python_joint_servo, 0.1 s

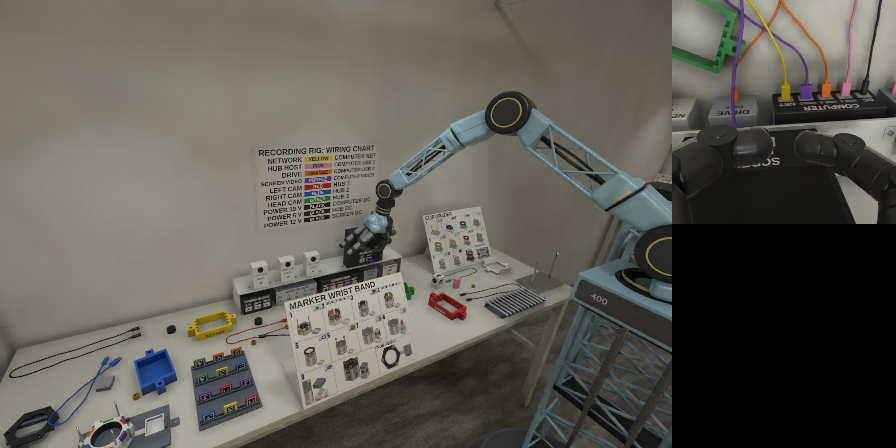R joints 74 54 9 82 -6 35 -62, 376 -762 1017, 12 -13 -99, 99 -4 12, 15, tips 0 -20 158, 30 124 157, 0 18 160, -30 125 157. Torso joints 691. Base. Camera 1077 231 1636, -43 -81 -39, -89 45 5
arm.servo_j([1.296, 0.946, 0.155, 1.432, -0.105, 0.612, -1.087])
arm.gripper.move(0.015)
arm.move_thumb(0.000, -0.020, 0.158)
arm.move_index(0.030, 0.124, 0.157)
arm.move_middle(0.000, 0.018, 0.160)
arm.move_ring(-0.030, 0.125, 0.157)
torso.move(0.691)
base.move(0.000, 0.000, 0.000)

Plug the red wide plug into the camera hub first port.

arm.servo_j([1.199, 0.877, 0.063, 1.449, -0.041, 0.654, -0.834])
arm.move_index(0.030, 0.124, 0.158)
